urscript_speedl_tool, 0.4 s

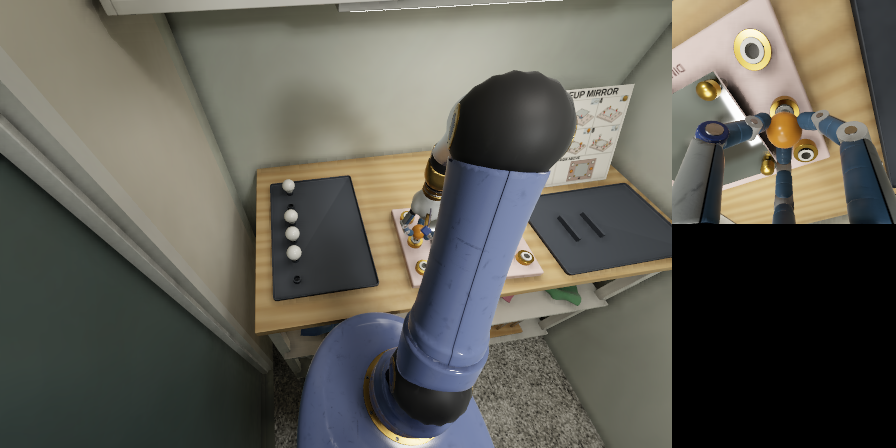R 226 624 446, 0 100 0, -66 0 75, 32, tips 0 -24 146, 21 12 146, -21 12 146. Base. Camera 706, 0 80 60, 100 0 0

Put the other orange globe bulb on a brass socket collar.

speedl(in_tool([0.000, 0.000, 0.018, 0.00, 0.00, 0.00]), a=5)
rq_move(224)
set_thumb([0.000, 0.000, 0.000])
set_index([-0.003, 0.002, 0.000])
set_middle([0.000, 0.000, 0.000])
set_base([0.000, 0.000, 0.000])
